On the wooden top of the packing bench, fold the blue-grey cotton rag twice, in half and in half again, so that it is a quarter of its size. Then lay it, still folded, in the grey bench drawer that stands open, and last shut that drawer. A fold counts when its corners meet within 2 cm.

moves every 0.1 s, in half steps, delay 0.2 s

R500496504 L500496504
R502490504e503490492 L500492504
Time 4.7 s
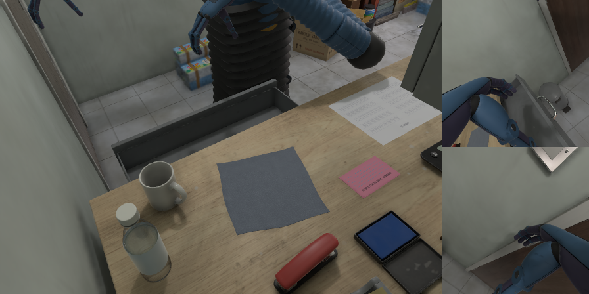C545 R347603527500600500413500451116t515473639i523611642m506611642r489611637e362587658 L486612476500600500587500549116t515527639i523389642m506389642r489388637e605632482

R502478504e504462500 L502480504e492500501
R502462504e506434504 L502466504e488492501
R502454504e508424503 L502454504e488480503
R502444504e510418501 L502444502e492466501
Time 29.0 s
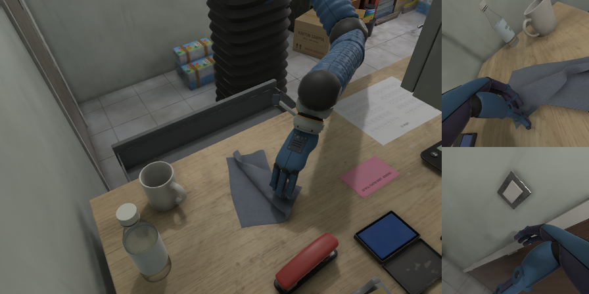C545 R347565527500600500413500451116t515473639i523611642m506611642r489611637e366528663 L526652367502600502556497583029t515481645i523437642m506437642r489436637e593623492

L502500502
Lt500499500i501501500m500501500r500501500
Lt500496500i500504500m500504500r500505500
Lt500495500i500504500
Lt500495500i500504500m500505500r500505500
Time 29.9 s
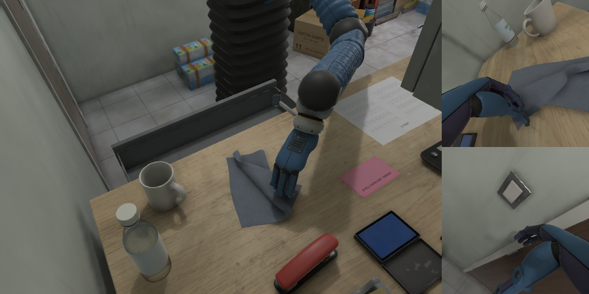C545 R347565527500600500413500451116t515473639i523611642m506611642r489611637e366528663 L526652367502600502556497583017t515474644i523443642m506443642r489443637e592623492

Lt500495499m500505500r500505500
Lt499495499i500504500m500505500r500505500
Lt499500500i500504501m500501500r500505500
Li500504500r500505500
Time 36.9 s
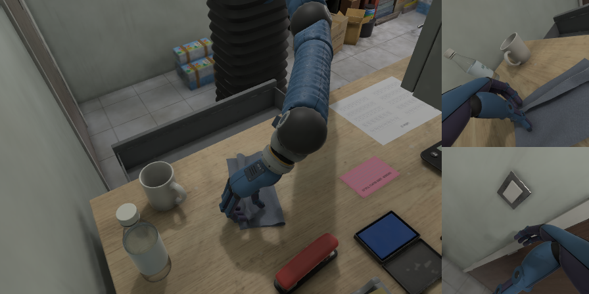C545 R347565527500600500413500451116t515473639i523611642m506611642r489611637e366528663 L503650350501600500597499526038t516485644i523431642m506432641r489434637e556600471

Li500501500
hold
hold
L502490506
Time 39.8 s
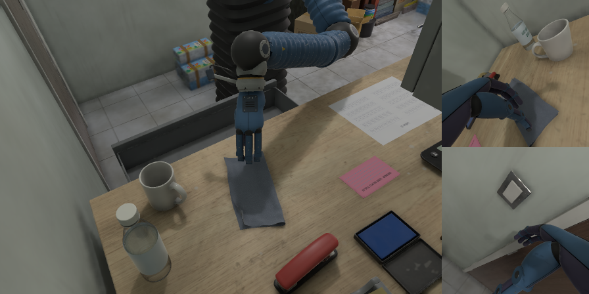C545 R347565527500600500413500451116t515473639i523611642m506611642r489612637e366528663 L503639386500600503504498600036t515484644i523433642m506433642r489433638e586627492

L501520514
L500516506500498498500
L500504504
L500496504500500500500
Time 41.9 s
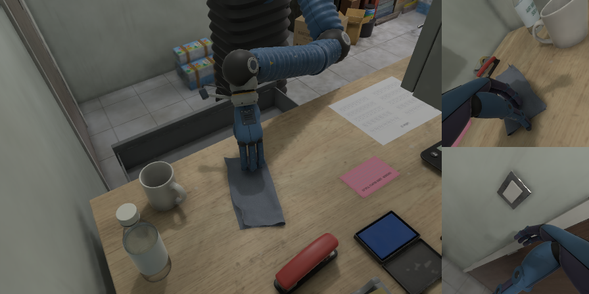C545 R347565527500600500413500451116t515473639i523611642m506611642r489612637e366528663 L502652389499600503485497599033t515482644i523434642m506435642r489435638e582634497

Lt500495500i500505500m500505500r500505500
Lt500495500m500505500r500505500
Lt500495499i500504500m500505500r500505500
Lt500495499i500504500m500505500r500505500
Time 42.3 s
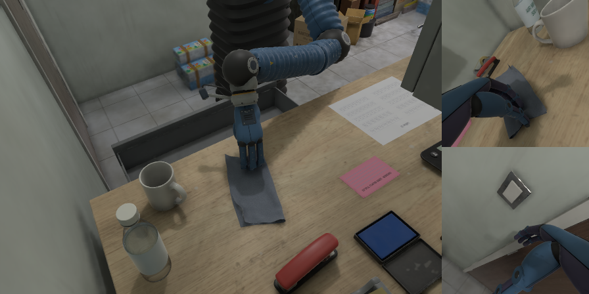C545 R347565527500600500413500451116t515473639i523611642m506611642r489612637e366528663 L502652389499600503485497599020t515476644i523441642m506441642r489442638e582634497

Lt500495499m500505500r500505500
Lt500495500i500503501m500504501r500505500
Lt500495499i500503500m500504500r500505500
Lt500495499i500504500m500505500r500506500
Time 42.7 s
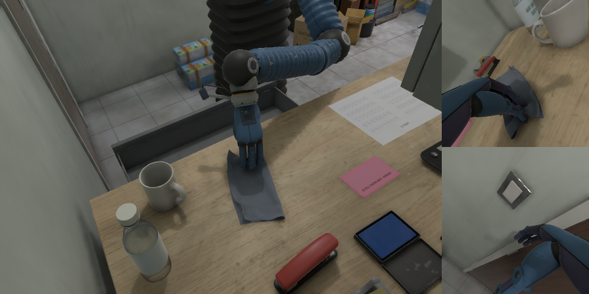C545 R347565527500600500413500451116t515473639i523611642m506611642r489612637e366528663 L502652389499600503485497599007t515469644i523446642m506448642r489448638e582634497

Lt500495499i500504500m500505500r500506500
Lt501500500i500504500m500505500r500505500
Li500505500m500500499
Li500505500m500500499
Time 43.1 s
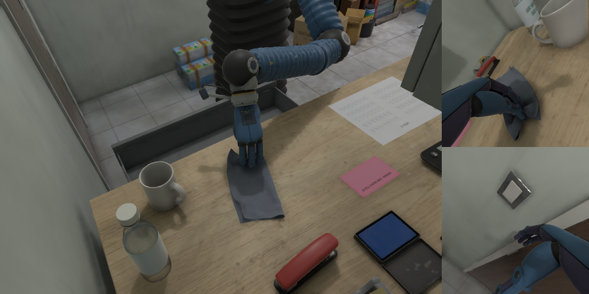C545 R347565527500600500413500451116t515473639i523611642m506611642r489612637e366528663 L502652389499600503485497599001t515466644i523449642m506452642r489455638e582634497

Li500506500
Lt501485499i498507496m500505498
Lt502468495i496514492m499510496
Lt504454489i494520488m499513494
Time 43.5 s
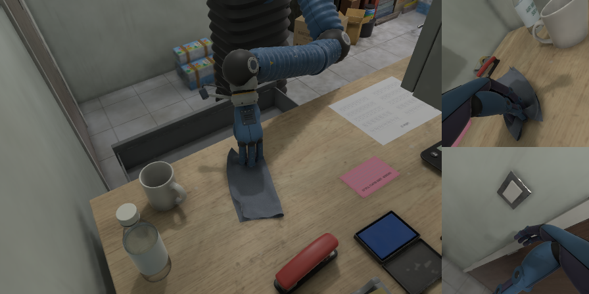C545 R347565527500600500413500451116t515473639i523611642m506611642r489611637e366528663 L502652389499600503485497599001t515468644i524453643m506452642r489458638e582634497

hold
Lt505455489
Lt505455488m499513493
hold
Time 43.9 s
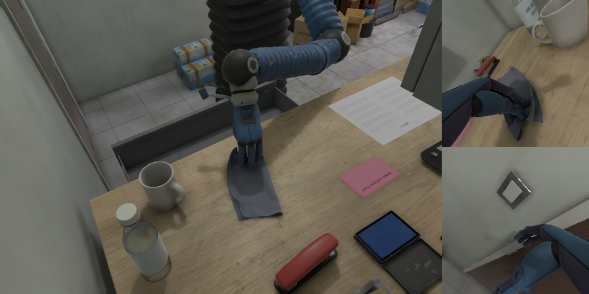C545 R347565527500600500413500451116t515473639i523611642m506611642r489612637e366528663 L502652389499600503485497599000t514465644i525454642m506453642r489458638e582634497

hold
hold
Lm501514493
hold
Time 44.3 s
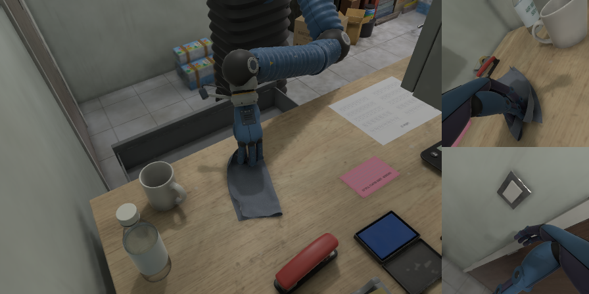C545 R347565527500600500413500451116t515473639i523611642m506611642r489612637e366528663 L502652389499600503485497599000t514464643i525455641m504453642r489458638e582634497

L502494502e500494496
L502476496e497486488
L503456490e493480482
L505442486e488476477
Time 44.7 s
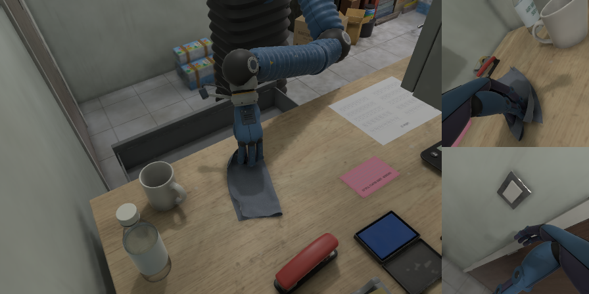C545 R347565527500600500413500451116t515473639i523611642m506611642r489612637e366528663 L502652389499600503485497599000t514464643i525455641m506453642r489458638e583633496

L504438480498498500500e486472475
L506442467
L509448455
L510460449498500500500
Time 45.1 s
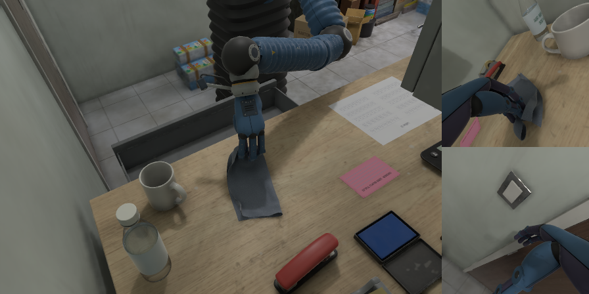C545 R347565527500600500413500451116t515473639i523611642m506611642r489611637e366528663 L503641385499600503484497599000t514464643i525455641m506453642r489458638e582628492

L510474445
L508488447498498500500
L508504451
L508518451
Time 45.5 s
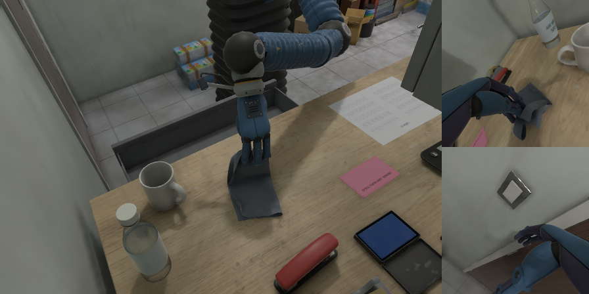C545 R347565527500600500413500451116t515473639i523611642m506611642r489612637e366528663 L504635373500600502484497599000t514464643i525455641m506453642r489458638e578621486

L509526455t505455488
L507528463496500500500
L506530471
L504530480
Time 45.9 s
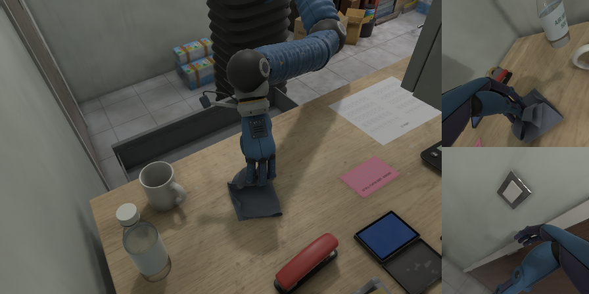C545 R347565527500600500413500451116t515473639i523611642m506611642r489612637e366528663 L506640362500600503483497599000t514464643i525455641m506453642r489458638e572618483

L503528488498498500500
L503526492
L502520494
L502508498498500500500
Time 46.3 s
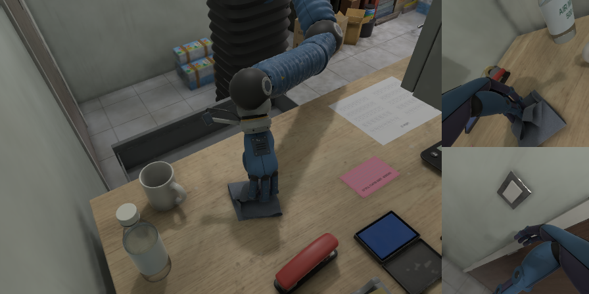C545 R347565527500600500413500451116t515473639i523611642m506611642r489612637e366528663 L507647358500600501483499598000t514464644i525455641m506452642r489458638e570619483

hold
hold
hold
hold
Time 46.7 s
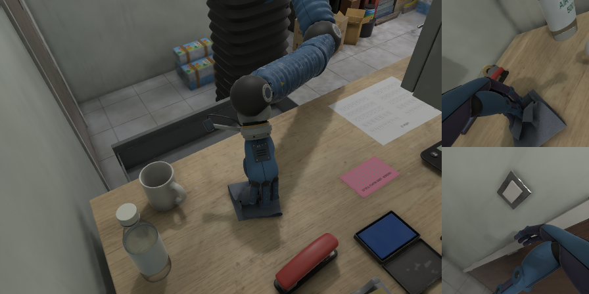C545 R347565527500600500413500451116t515473639i523611642m506611642r489612637e366528663 L507649357500600501483499598000t514464643i525455641m506452642r489458638e569620483

hold
L500496500
hold
hold
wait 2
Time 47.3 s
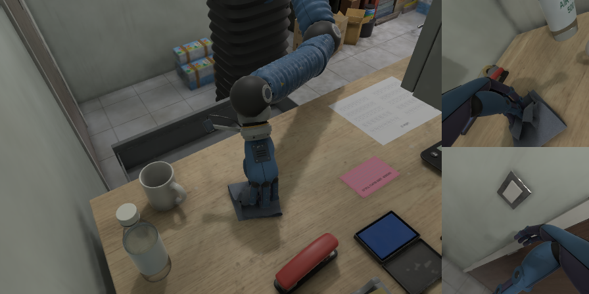C545 R347565527500600500413500451116t515473639i523611642m506611642r489612637e366528663 L507650356500600501483499598000t514464643i525455641m506452642r489458638e569619483

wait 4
L500484506500502500500
L499476508500504500500
L499488508500504500500
L499508508500504500500
L498510506
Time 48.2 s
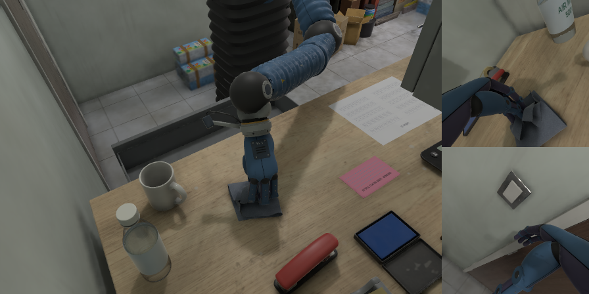C545 R347565527500600500413500451116t515473639i523611642m506611642r489612637e366528663 L506647357500600501484499599000t514464644i525455641m506452642r489458638e569619483

hold
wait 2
Lt504461491i493516491m500511494r500498500
Lt502485499i497501497m500498498r500489500
Lt501513501i500484500m500485499r500476500
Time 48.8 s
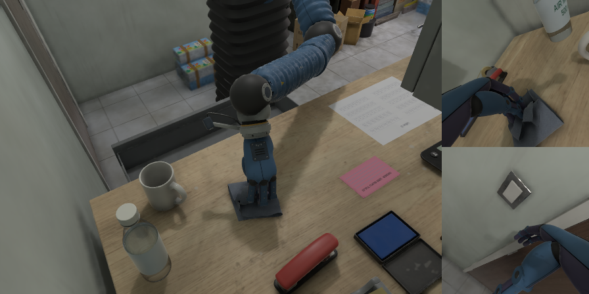C545 R347565527500600500413500451116t515473639i523611642m506611642r489612637e366528663 L506649357500600501486499599000t514464644i525455641m506452642r489458638e569620483

Lt502525501i501478500m500485499r501481500
Lt502530500i499478501m500482500r501489499
Lt500515499i499489501m500490501r500492500
Lt500503499i500498500
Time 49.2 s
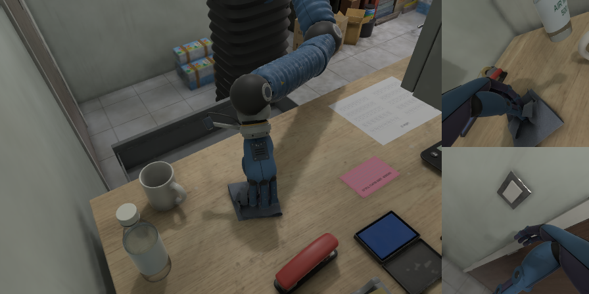C545 R347565527500600500413500451116t515473639i523611642m506611642r489612637e366528663 L506649357500600501486499599019t515473645i524440641m506440641r489437638e569620483

Li500502500
hold
hold
hold
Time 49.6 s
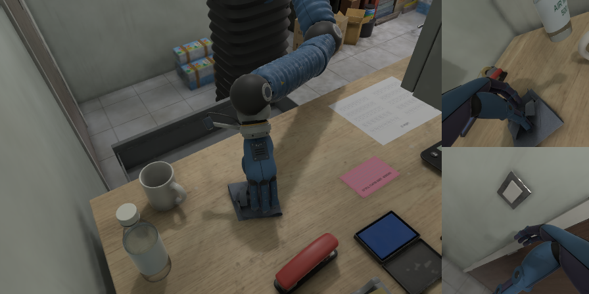C545 R347565527500600500413500451116t515473639i523611642m506611642r489612637e366528663 L506649357500600501486499599042t515486644i523430642m506429642r489430638e570620483

L500478504
L500460504e497484490
L499450512
L498454522
L495468538504500502500
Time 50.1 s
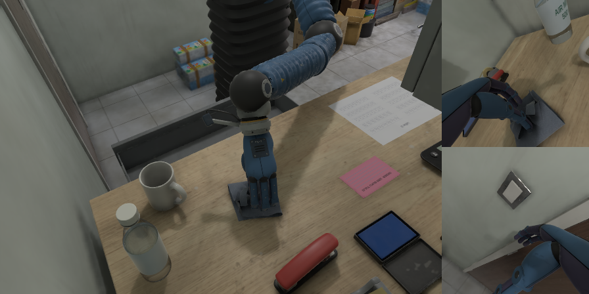C545 R347565527500600500413500451116t515473639i523611642m506611642r489612637e366528663 L506646357500600501486499599041t515486644i523430642m506429642r489430638e570618483

L492484549506500502500
L493504539
L495516518
L498514506
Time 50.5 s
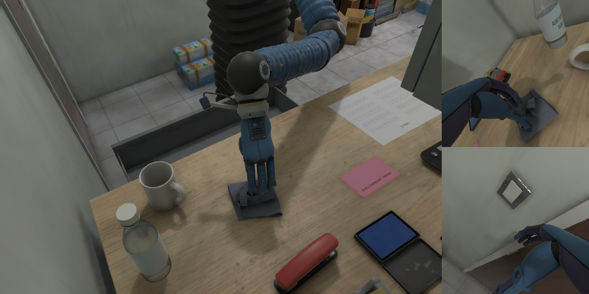C545 R347565527500600500413500451116t515473639i523611642m506611642r489612637e366528663 L505640364499600503486497599041t515486644i523430642m506429642r489429638e573619484

hold
hold
hold
hold
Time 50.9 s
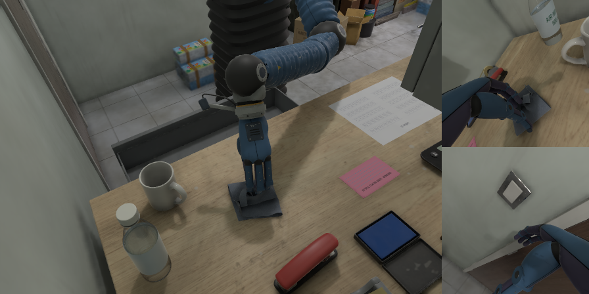C545 R347565527500600500413500451116t515473639i523611642m506611642r489612637e366528663 L504643366499600503486497599041t515486644i523430642m506429642r489429638e573621485

hold
L506496504486498497500
L512496505469498494500
L517498509463498493500
R502496504 L517498509464498495500
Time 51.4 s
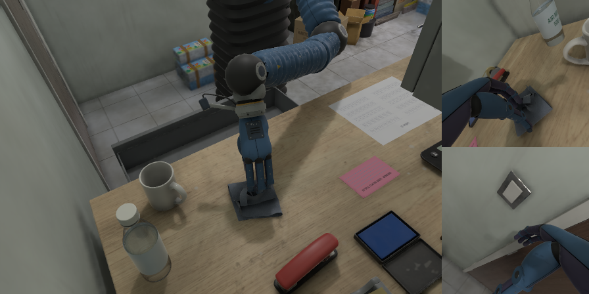C545 R347565527500600500413500451116t515473639i523611642m506611642r489612637e366528663 L505643366501600496485504599041t515486644i523430642m506429642r489429638e575621485

L515500507464498495500
L514500505463496493500e530520526
L512500503469496494500
R500496504 L510502497478498496500
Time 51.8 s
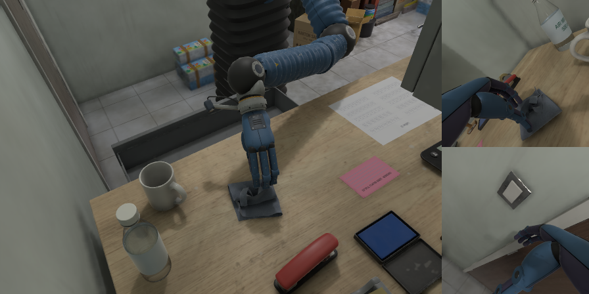C545 R347565527500600500413500451116t515473639i523611642m506611642r489612637e366528663 L508643366505595470484530594041t515486644i523430642m506429642r489429638e584627492

L507502489488500499500
L507502481
L506498477498500500500
L506494479
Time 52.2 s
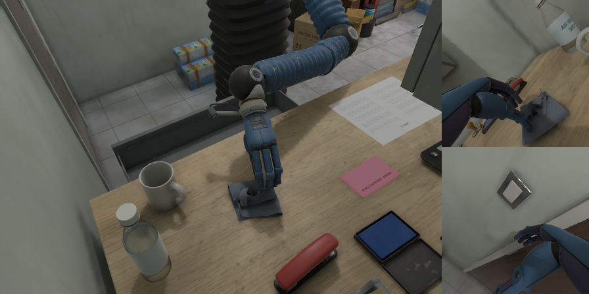C545 R347565527500600500413500451116t515473639i523611642m506611642r489612637e366528663 L510644363508590458484543589041t515486644i523430642m506429642r489429638e588629495

L504488480
L504484480
L504482480
L504484480
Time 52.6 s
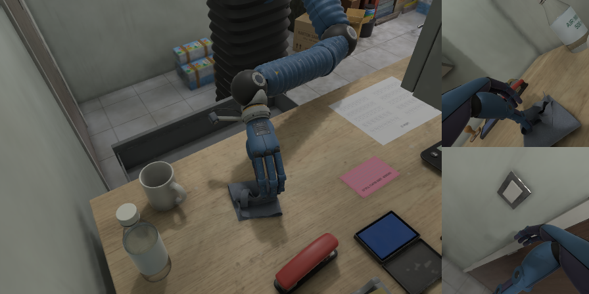C545 R347565527500600500413500451116t515473639i523611642m506611642r489612637e366528663 L511644358508590457484544589041t515486644i523430642m506429642r489429638e586628494

L501488488
hold
L502494504
hold
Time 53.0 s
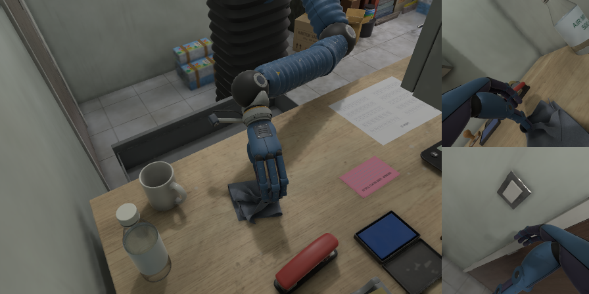C545 R347565527500600500413500451116t515473639i523611642m506611642r489612637e366528663 L511642354508590457484544589041t515486644i523430642m506429642r489429638e584626491

hold
hold
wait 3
L502508500
L500518496e490502497
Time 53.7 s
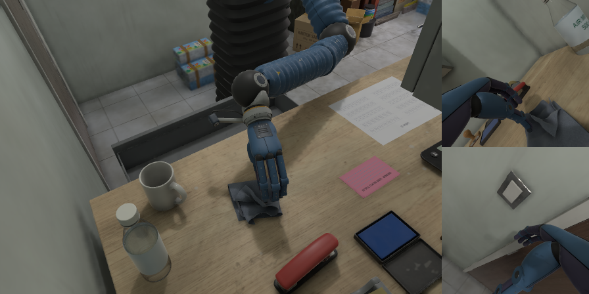C545 R347565527500600500413500451116t515473639i523611642m506611642r489612637e366528663 L512642354508590457484544589041t515486644i523430642m506429642r489429638e584626491

L496516494
L490506495
L484500495
L481496493
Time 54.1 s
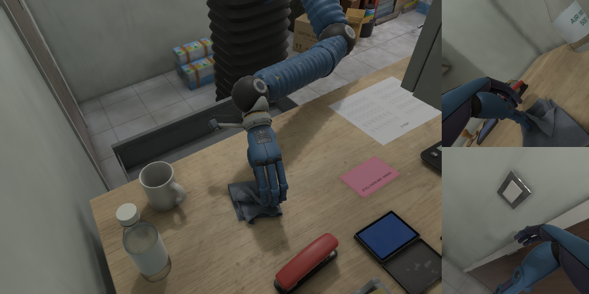C545 R347565527500600500413500451116t515473639i523611642m506611642r489612637e366528663 L511645353508590457484544589041t515486644i523430642m506429642r489429638e583626491

L479492494
L480488496
L480488496
L479486494
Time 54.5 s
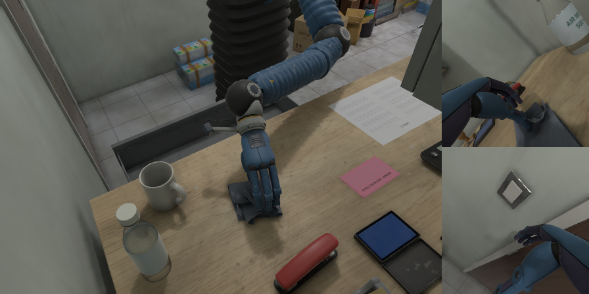C545 R347565527500600500413500451116t515473639i523611642m506611642r489612637e366528663 L507646351508590457484544589041t515486644i523430642m506429642r489429638e579626490

L481488489
L483488483
L485490481
L488488479
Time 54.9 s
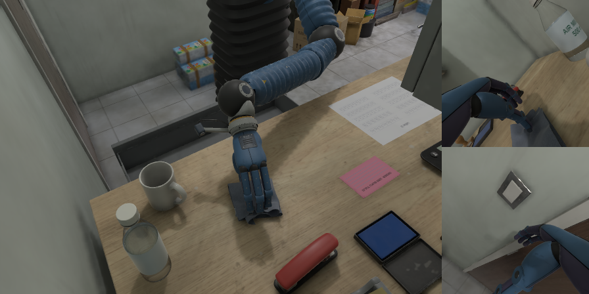C545 R347565527500600500413500451116t515473639i523611642m506611642r489611637e366528663 L503644349508590457484544589041t515486644i523430642m506429642r489429638e574625488

L492492479
L494494478
L497494488
hold
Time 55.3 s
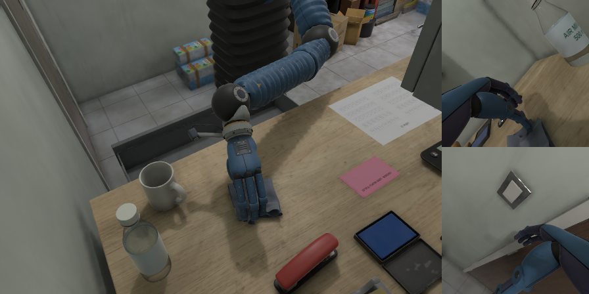C545 R347565527500600500413500451116t515473639i523611642m506611642r489611637e366528663 L500643344508590457484543589041t515486644i523430642m506429642r489429638e568624485

hold
hold
L510492497
L518492493
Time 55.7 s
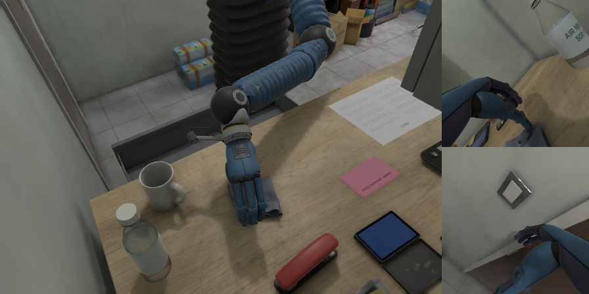C545 R347565527500600500413500451116t515473639i523611642m506611642r489612637e366528663 L499643342508590457484544589041t515486644i523430642m506429642r489429638e566623485

L521492490
L521492490e501486492
L521494490
L520494495
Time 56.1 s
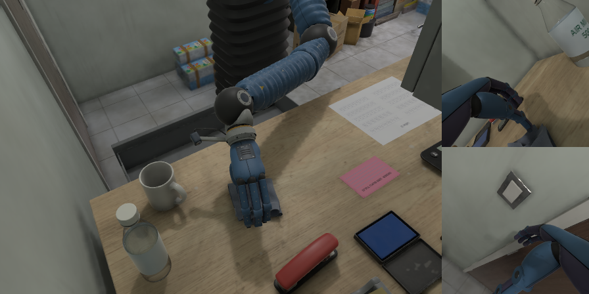C545 R347565527500600500413500451116t515473639i523611642m506611642r489612637e366528663 L502643340508590457484544589041t515486644i523430642m506429642r489429638e567622484

L512496499
hold
hold
hold
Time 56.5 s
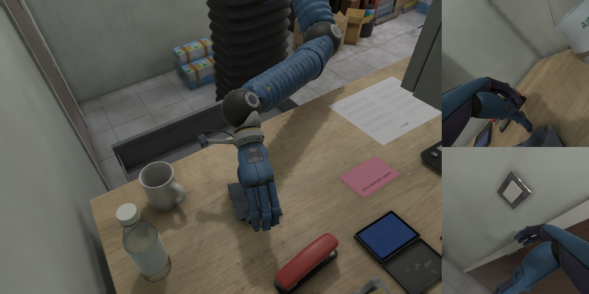C545 R347565527500600500413500451116t515473639i523611642m506611642r489612637e366528663 L506643338508590457484544589041t515486644i523430642m506429642r489429638e569620483

Lt505499500i501495501
Lt536481498i502473502m500487504r500494502
Lt559452482i503439491m500457507r499474504
Lt555428461i503427476m499419489r495435494
Lt517421447i502441468m498419473r494429482
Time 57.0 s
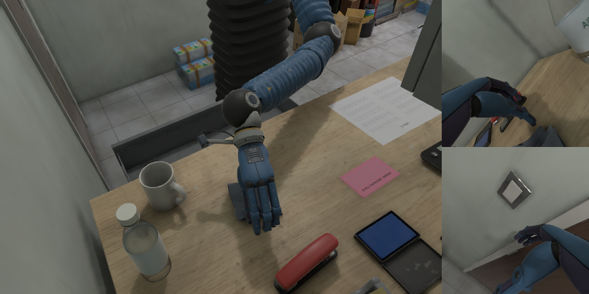C545 R347565527500600500413500451116t515473639i523611642m506611642r489612637e366528663 L506643338508590457484544589044t540475644i525412645m506421645r489425639e569620483

Lt494445458m498449472r494446476
Lt486472479i500490490m499481484
Lt494492494i499502502m500496496r499492493
Lt499499500i498523515m500512509r500503502
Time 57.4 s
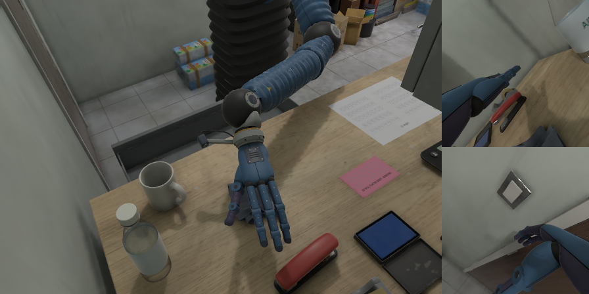C545 R347565527500600500413500451116t515473639i523611642m506611642r489612637e366528663 L506643338508590457484544589037t574388588i527340613m504332622r483347621e569620483

Lt501503503i496554518m500543520r502526514
Lt501504504i497565506m501569512r504556514
Lt501503503i498551492m501562498r504565500
Lt501502503i499523492m500537492r503549489
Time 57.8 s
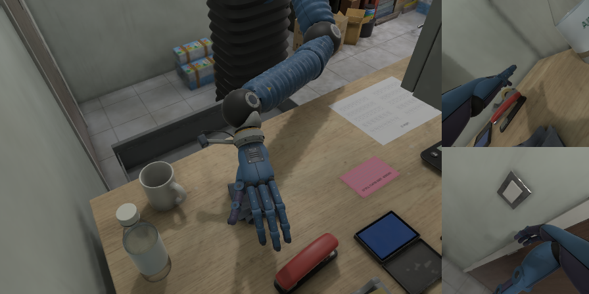C545 R347565527500600500413500451116t515473639i523611642m506611642r489612637e366528663 L506643338508590457484544589000t572386587i524382631m504362638r484361629e569620483

Li499509495r501522490
Li500503498m500507496
Lt502502500
Li504507504m502507504r501507504
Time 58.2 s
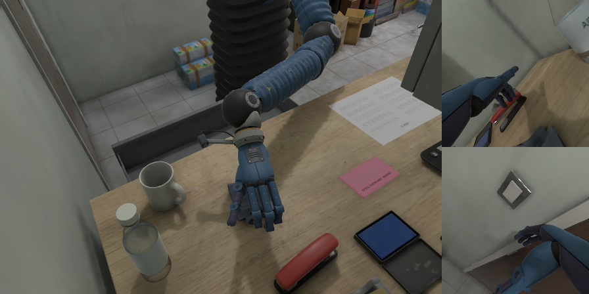C545 R347565527500600500413500451116t515473639i523611642m506611642r489612637e366528663 L506643338508590457484544589000t573389591i522419621m504413631r487422622e569620483

Li504507504m502507504r500507504
Li503507504m501508504r500507504
Li500507503m500510501r500507503
Li499507503m499510500r500507503
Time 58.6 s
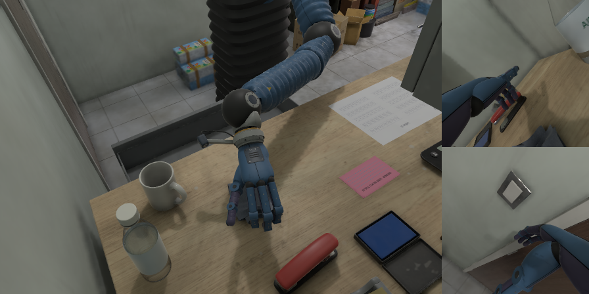C545 R347565527500600500413500451116t515473639i523611642m506611642r489611637e366528663 L506643338508590457484544589000t574391590i526426624m506421633r488428626e569620483

Li499507503m500511499r500507503
Li499507503m500511498r501509501
Li499507502m500511498r501510500
Li498508502m499511498r501511498
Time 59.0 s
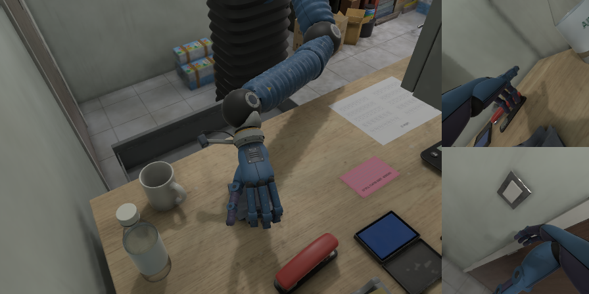C545 R347565527500600500413500451116t515473639i523611642m506611642r489612637e366528663 L506643338508590457484544589000t574391590i525435629m506434633r488437630e569620483

Li498508501m499511497r501511497
Li498509500m500511496r501511497
Li498510498m500511496r501511496
Li498510497m500511496r501511496
